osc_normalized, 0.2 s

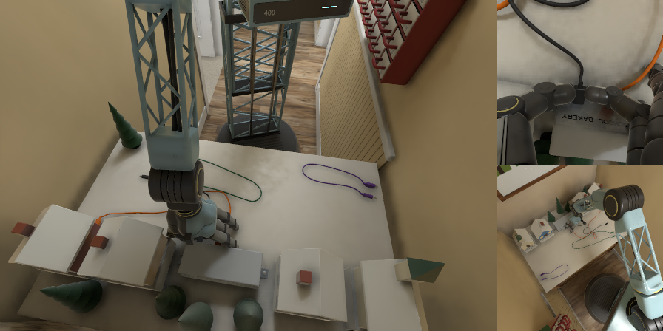R 716 -390 22, 9 -1 -100, 21 98 1, 10, tips 0 -18 158, 30 95 176, 0 15 159, -30 95 176. Base. Camera 923 -321 676, -52 15 -84, 24 97 2

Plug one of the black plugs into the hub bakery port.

[-0.008, 0.006, -0.001, 0.000, 0.000, 0.000, 1.00, 0.000, -0.041, 0.023, 0.000, 0.000, 0.000, 0.000, 0.064, 0.035, 0.000, 0.000, 0.000, 0.000, 0.000, 0.000]
